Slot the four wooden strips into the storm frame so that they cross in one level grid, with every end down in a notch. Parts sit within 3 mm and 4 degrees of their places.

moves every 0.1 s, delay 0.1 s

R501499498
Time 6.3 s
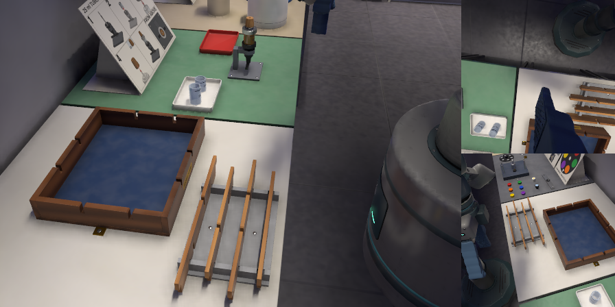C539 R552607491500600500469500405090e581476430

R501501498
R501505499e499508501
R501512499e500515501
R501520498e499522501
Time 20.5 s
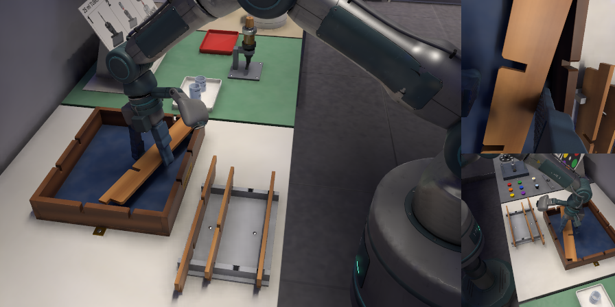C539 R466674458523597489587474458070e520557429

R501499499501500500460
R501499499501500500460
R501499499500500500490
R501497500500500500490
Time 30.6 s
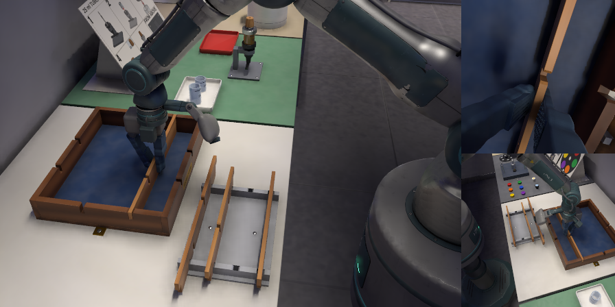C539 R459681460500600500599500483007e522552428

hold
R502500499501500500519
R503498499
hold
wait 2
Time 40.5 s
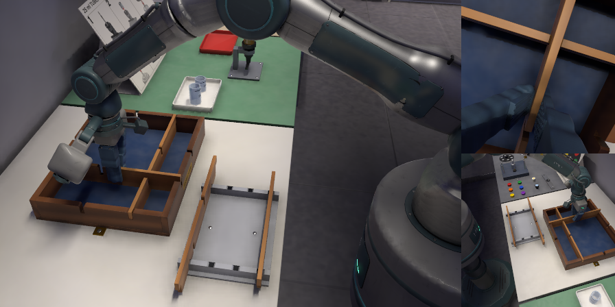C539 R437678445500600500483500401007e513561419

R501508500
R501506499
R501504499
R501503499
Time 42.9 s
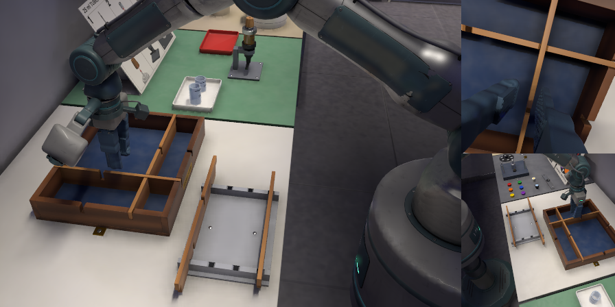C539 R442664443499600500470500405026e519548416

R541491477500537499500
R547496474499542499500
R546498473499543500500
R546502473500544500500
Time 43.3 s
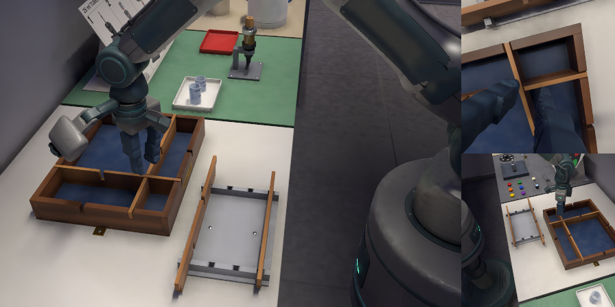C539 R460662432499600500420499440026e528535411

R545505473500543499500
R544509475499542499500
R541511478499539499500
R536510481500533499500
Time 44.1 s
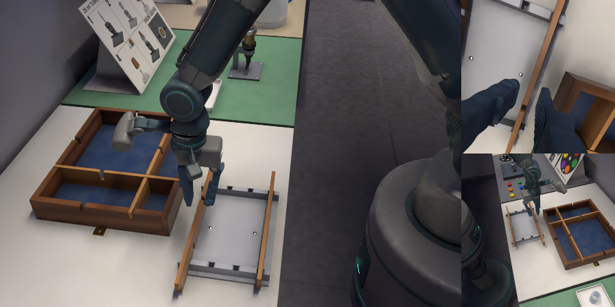C539 R484668418499600500401499515026e537525404

hold
hold
R501499500
hold
R501503500
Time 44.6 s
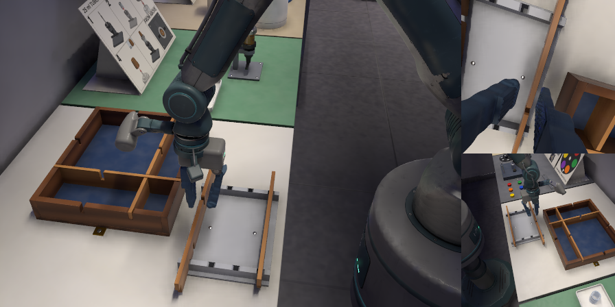C539 R484668418500600500401500516026e537525404

R501509500
R501515500
R501519499500500499500
R502520499
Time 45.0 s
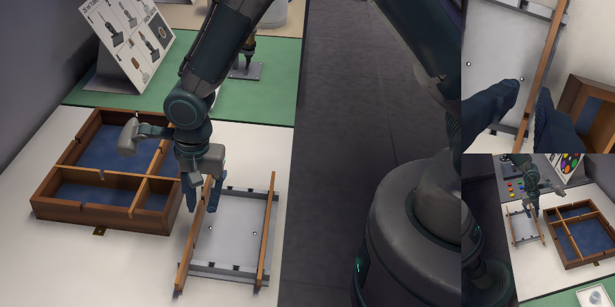C539 R485674418500600500401500516026e533528405

R501518499
R502514500
R502509500
R502505501
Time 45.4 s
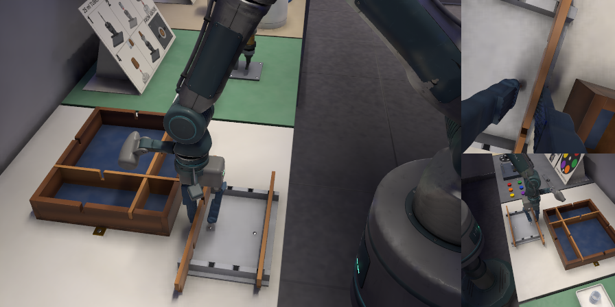C539 R485680418501600500401501516026e529532406

R502501500
hold
hold
hold
hold
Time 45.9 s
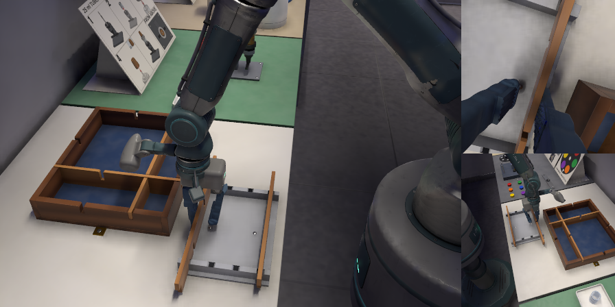C539 R485681418501600500401501516026e529532406

R501499500500500501474
hold
R501499500500500500500
hold
hold
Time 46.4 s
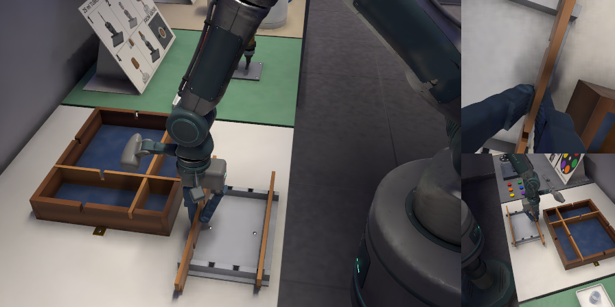C539 R485681418500600500401500516007e529532406

hold
R501496500
R500490500
R500481500
R500472500
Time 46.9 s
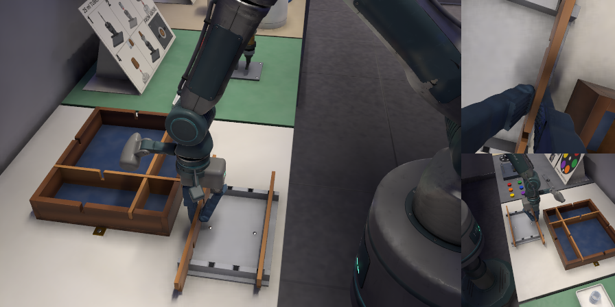C539 R485679418500600500401500516007e531530406

R498466502
R494464504
R491469507
R490479509
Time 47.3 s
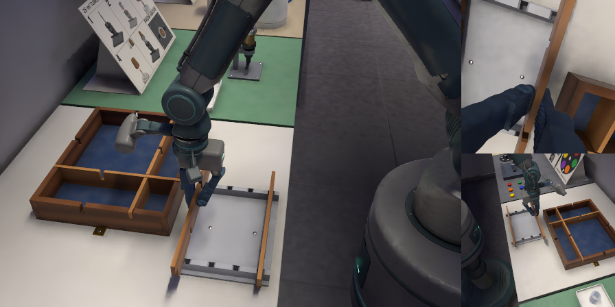C539 R483666419500600500401500516007e538524405

R492488508
R496495504
hold
hold
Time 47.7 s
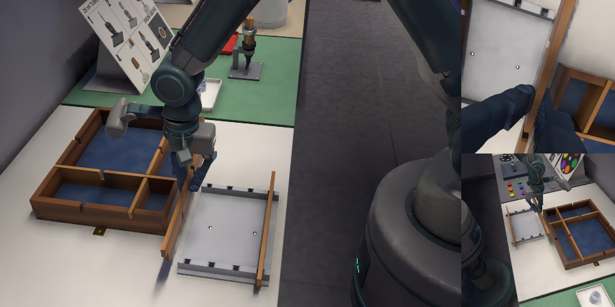C539 R480662422500600500401501516007e538524405

hold
R496499505
R488499512
R474500524
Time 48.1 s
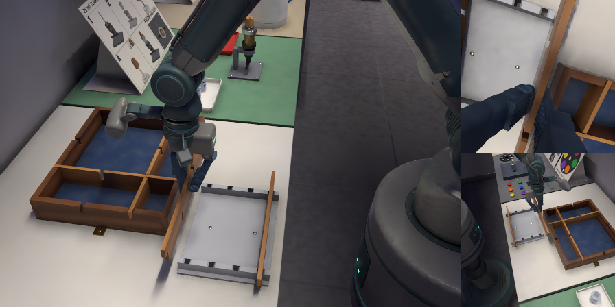C539 R478662423500600500401500516007e537525406

R462500534
R453500541
R451500544
R450499545501500502500
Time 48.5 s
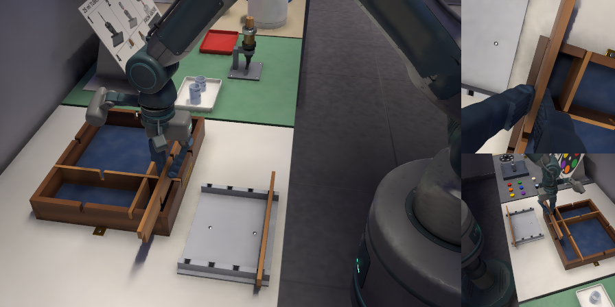C539 R463663436501600499401501516007e528536414

R451498544
R451500542
R453504538
R460506533
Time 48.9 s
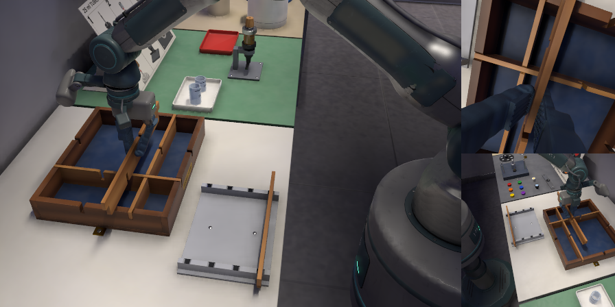C539 R444663454501600499401501516007e519554423

R469504527
R480501518
R488499511
R495499504
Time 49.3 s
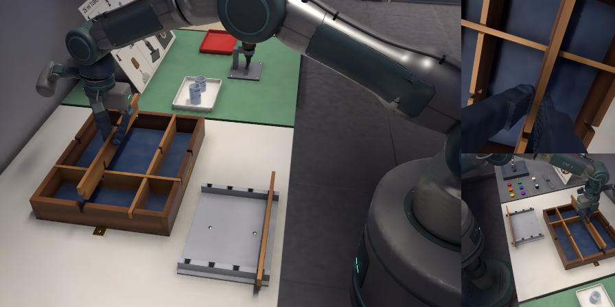C539 R432665464500600499401500516007e514568427

hold
hold
hold
hold
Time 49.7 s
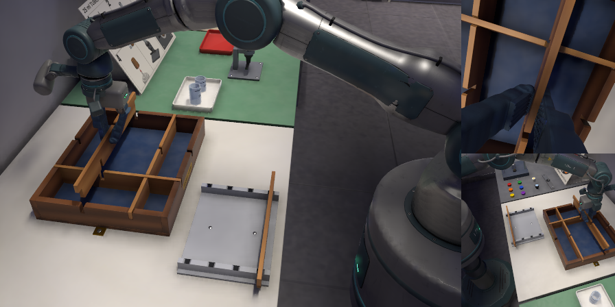C539 R431665465500600500401500516007e514569427

hold
hold
R502498498
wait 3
R501501500
R501504500
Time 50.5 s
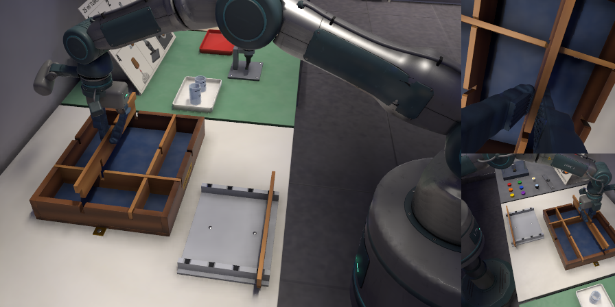C539 R431665465500600500401500516007e514569427

R502507500
R502508499
R502509499
R501509500
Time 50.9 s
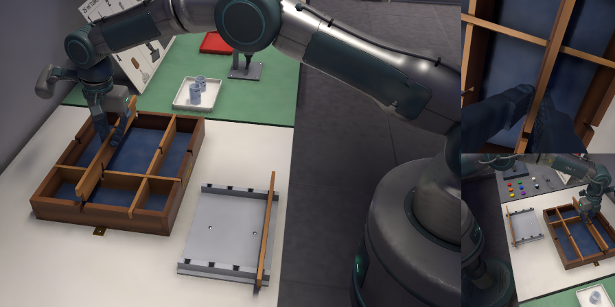C539 R431669465500600500401500516007e513570428

R501510500
R501510500
R502511499
R502511499
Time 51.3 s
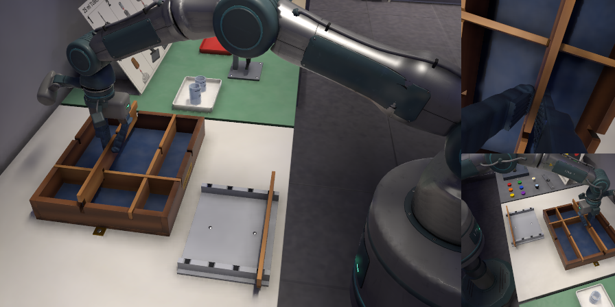C539 R431673465500600500401500516007e512573428

R502511499
R502510499
R502508498
R501507498
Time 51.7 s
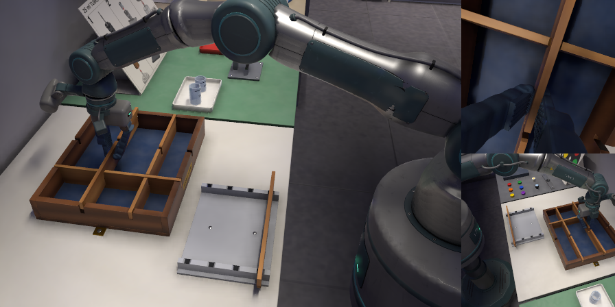C539 R431678465500600500401500516007e512576428

R501506499
R501505500
hold
hold
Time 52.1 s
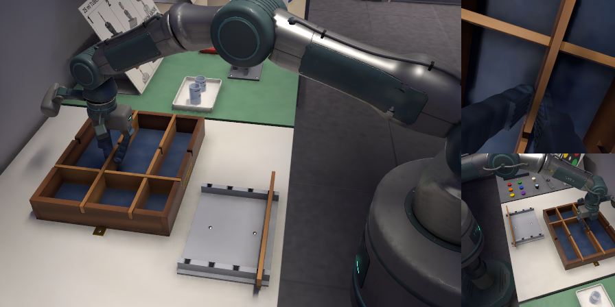C539 R431680465500600500401500516007e511577428

R500501500500500500519
R499499500
hold
R500498499
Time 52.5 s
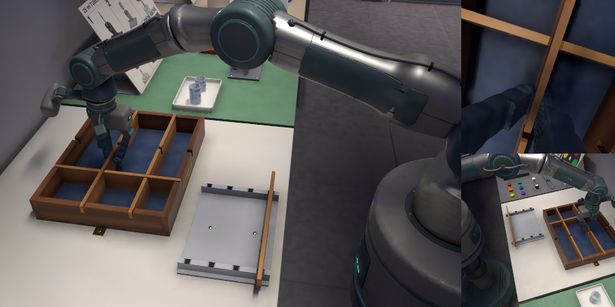C539 R431680465500600500401500516021e511578428

hold
hold
hold
hold
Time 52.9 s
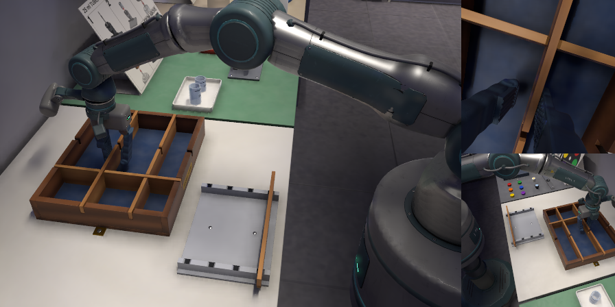C539 R431680465500600500401500516026e511578428

hold
R501491500
R501481500
R502465499
R506456496
R517460490
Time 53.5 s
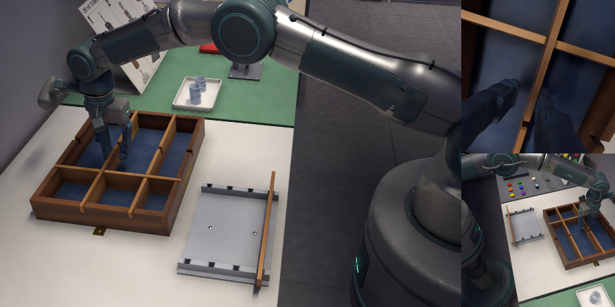C539 R431671465499600500401499516026e513570428

R532473482
R547487473
R557494466
R563500462
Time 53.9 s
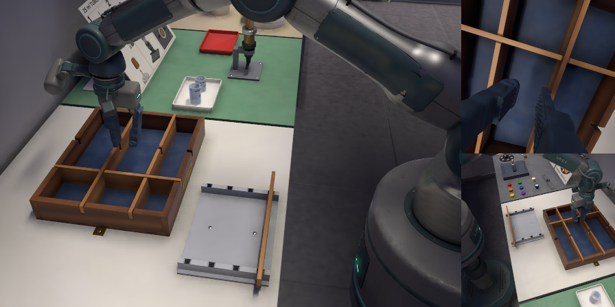C539 R444662457499600500401499516026e523547422

R565500461
R564500462
R563499462
R562499463
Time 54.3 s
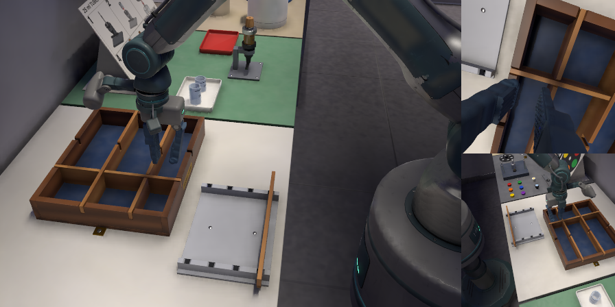C539 R472662440498600500401498516026e535529415

R562499463
R561501462
R560504461
R557508462
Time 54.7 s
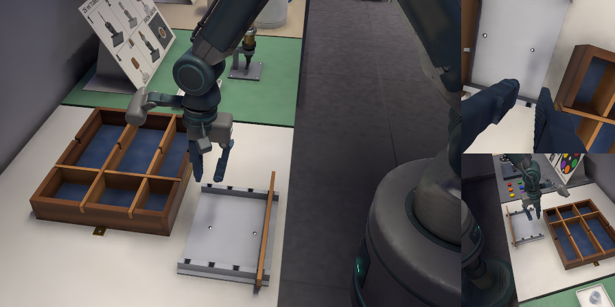C539 R493663427499600500401498516026e546518407

R554511465
R548511472
R540508478
R528505487
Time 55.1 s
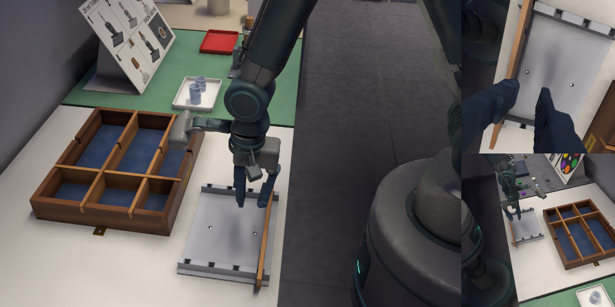C539 R514667414499600500401499516026e550515403

R518502493
R508501497
hold
R501499499
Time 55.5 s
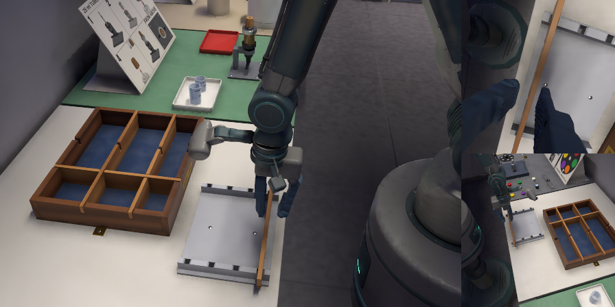C539 R520668411499600500401499516026e551514402

hold
hold
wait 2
R500499501
hold
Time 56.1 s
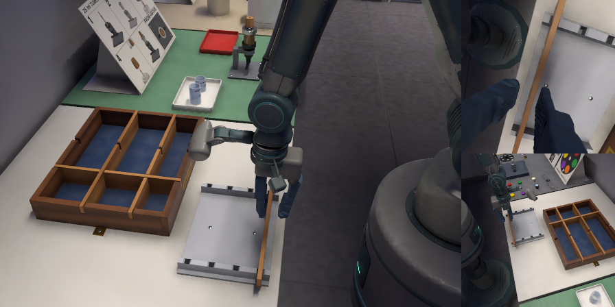C539 R520668411500600500401500516026e551514402

hold
hold
R501506501
R501512503
R501519503
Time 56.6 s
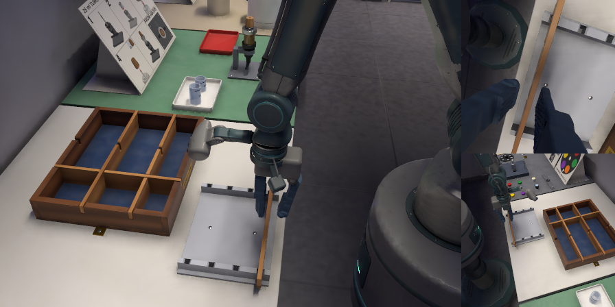C539 R520670412500600500401500516026e549516403

R501521501
R503522500
R503518500500500500500
R503512500
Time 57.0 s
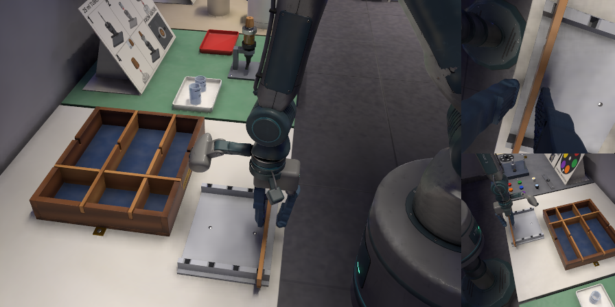C539 R520678412500600500401500516026e541522406

R502507500
hold
hold
hold
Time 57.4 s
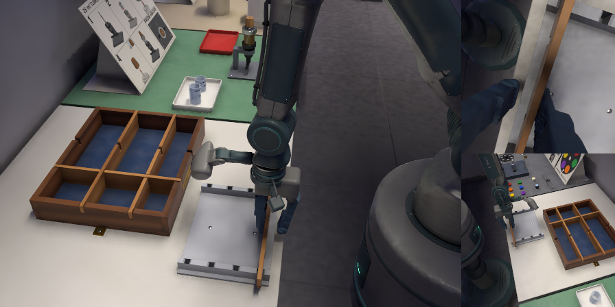C539 R520681413500600500401500516026e539524407

R501499499500500500474
hold
hold
R501499500
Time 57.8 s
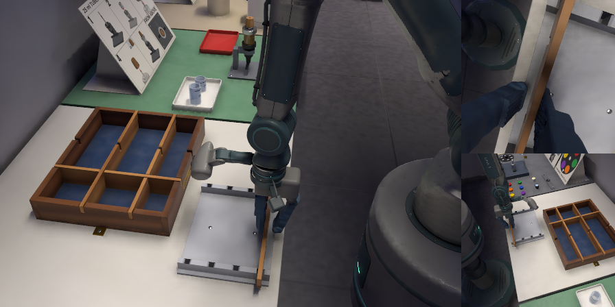C539 R520681412500600500401500516007e539524407

hold
hold
R501496500
R501490500
R500480500
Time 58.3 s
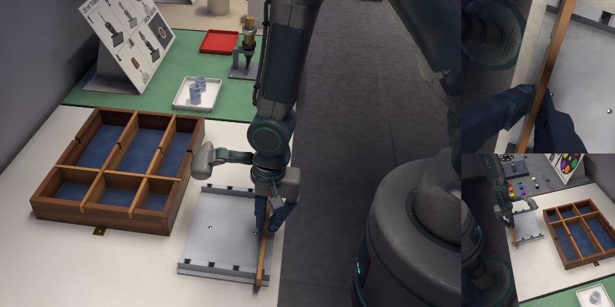C539 R520681412500600500401500516007e540523407

R500470500
R498465501
R496465503
R492471506
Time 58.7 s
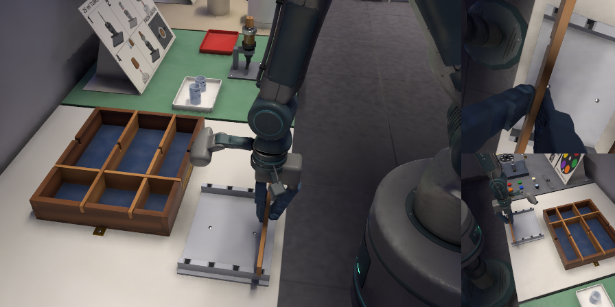C539 R520669413500600500401500517007e551514403

R489479508
R490487507
hold
hold
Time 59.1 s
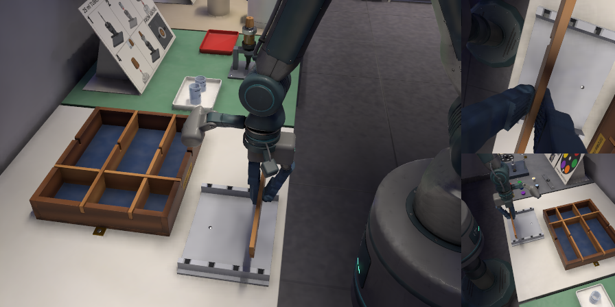C539 R516662416500600500401500516007e555512403

R501499499
hold
R499499501
R495499505500496500500
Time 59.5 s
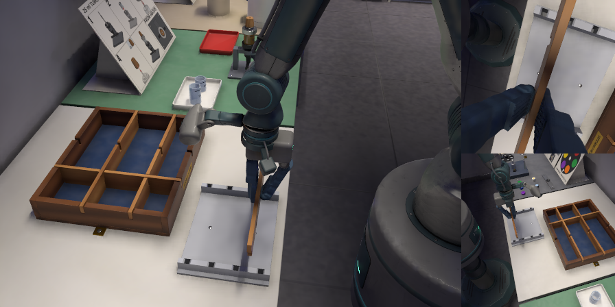C539 R516662416500600500401500516007e555512403

R488499511500492500500
R474498520500484500500
R462498529500477500500
R453498536500471501500
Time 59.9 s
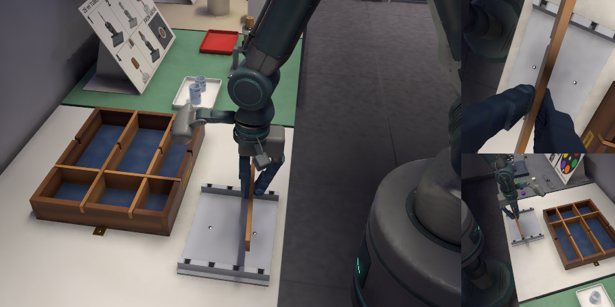C539 R508662421501600500400501501007e551515406

R449498539500468501500
R447498540501467501500
R446498540501467501500
R446499539500467501500
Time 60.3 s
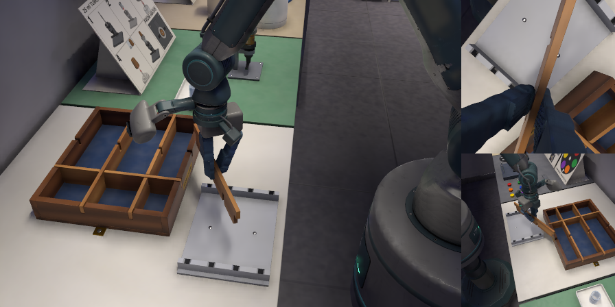C539 R488662437501600500409501458007e541524414

R447500539500467501500
R446501539500467501500
R445502539500467502500
R446503538500468502500
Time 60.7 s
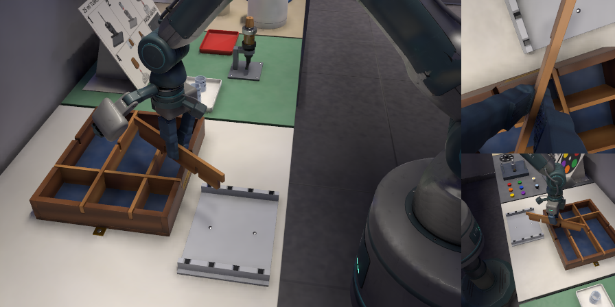C539 R466662453501600499438500422007e530538423

R450504536501470501500
R458505531501475501500
R468505524501480501500
R479503516501486502500
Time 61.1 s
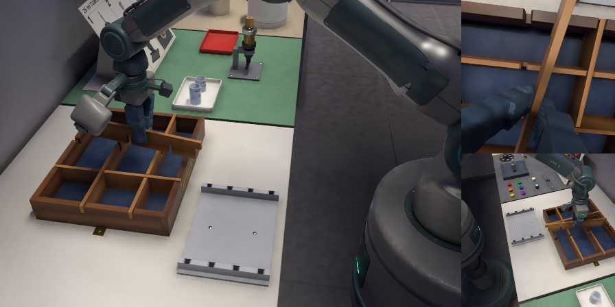C539 R447665467501600499473499404007e521556429

R488501510501492501500
R495499504500496501500
hold
hold
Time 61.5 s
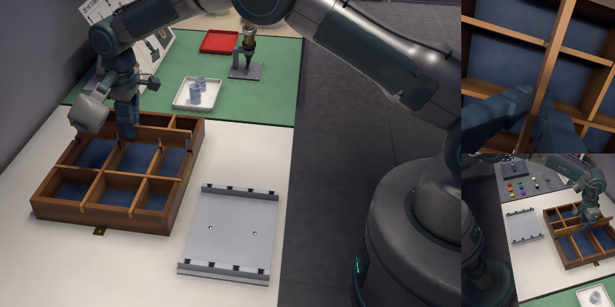C539 R442665471500600499484499401007e519560431

hold
hold
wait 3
R500502500
R499506501501500499500
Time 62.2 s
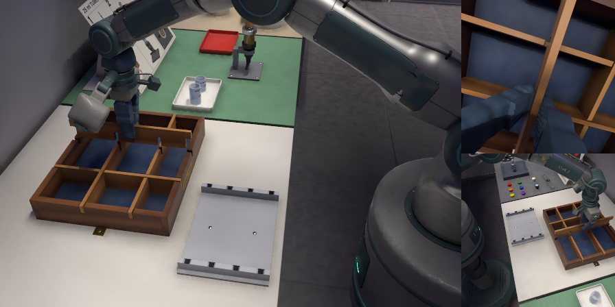C539 R442665471500600499484499401007e519560431

R499509500
R499508499
R500507498
R501508499500500501500
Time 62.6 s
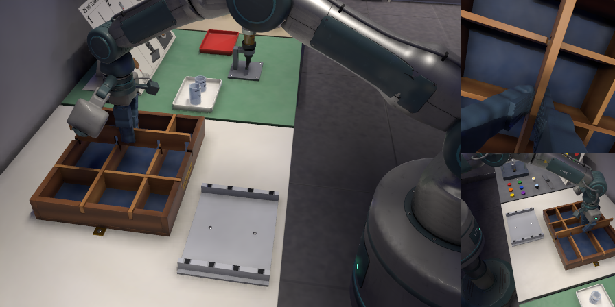C539 R441669471501600500483500401007e518564431

R501509499
R501510499
R501510499
R501511499
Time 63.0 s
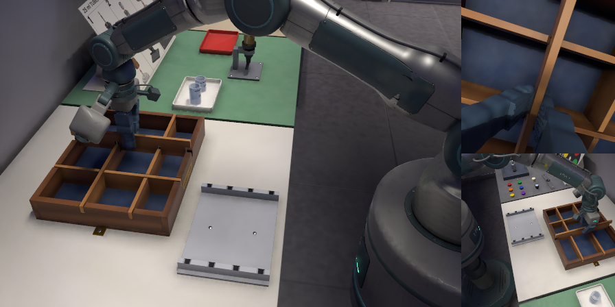C539 R441674471500600500483500401007e517566432

R501511499
R500514499
R500513499
R500510499
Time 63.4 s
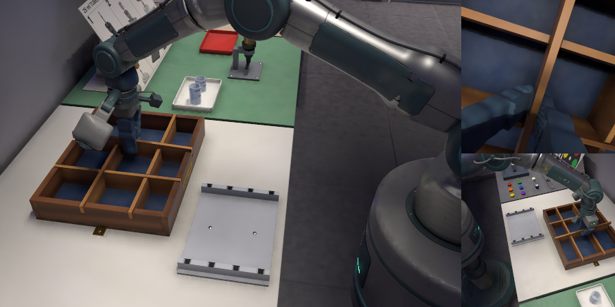C539 R442679471500600500483500401007e516569432

R500505499
R500506499
hold
R500503499
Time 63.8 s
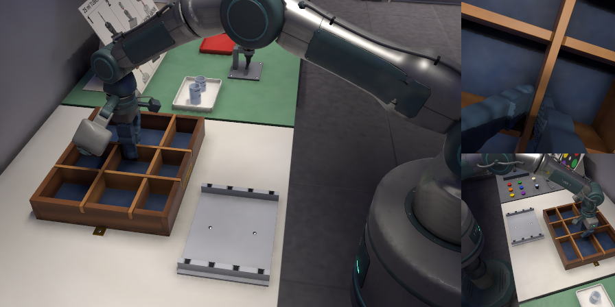C539 R442680471501600500484500401007e515571432

hold
hold
R500501498500500501519
R500499497
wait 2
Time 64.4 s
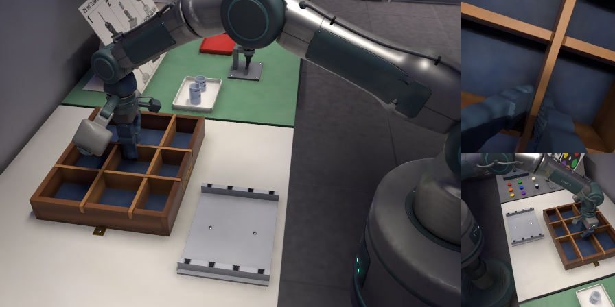C539 R442681471501600500483500401021e515570432

hold
hold
hold
hold
